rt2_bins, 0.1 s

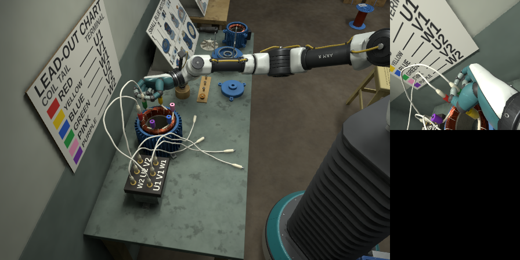R 620 -577 197, 79 58 -19, 59 -81 1, 0, tips 20 36 106, 19 56 108, 7 45 63, -10 43 56, -22 42 51. Base. Camera 834 143 911, -33 -55 -77, -86 51 0

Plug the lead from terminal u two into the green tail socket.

0 128 128 127 128 128 128 254 128 128 128 128 128 128 128 128 128 128 128 128 128 128 128 128 128 128
